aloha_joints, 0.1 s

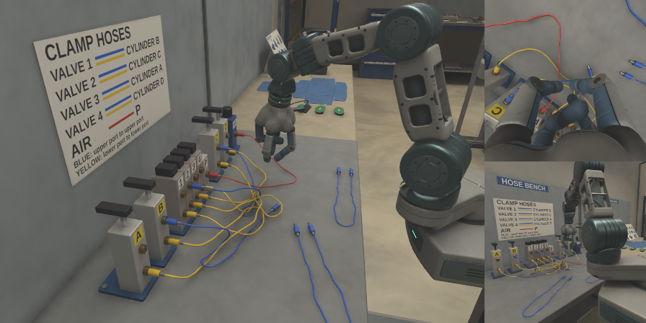R joints -43 68 15 103 2 53 -113, 555 -71 154, 15 -9 -98, 8 99 -8, 17, tips 0 -18 158, 24 0 157, 0 18 157, 23 0 99. Torso joints 576. Base. Camera 407 831 606, 22 -86 -46, -97 -24 -1
[-0.756, 1.194, 0.258, 1.792, 0.038, 0.917, -1.964, 0.11, 0.000, -0.018, 0.158, 0.024, 0.000, 0.157, 0.000, 0.018, 0.157, 0.023, 0.000, 0.099, 0.576, 0.000, 0.000, 0.000]

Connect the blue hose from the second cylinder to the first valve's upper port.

[-0.800, 1.211, 0.283, 1.762, 0.087, 0.973, -2.327, 0.11, 0.000, -0.018, 0.158, 0.024, 0.000, 0.157, 0.000, 0.018, 0.157, 0.023, 0.000, 0.099, 0.576, 0.000, 0.000, 0.000]
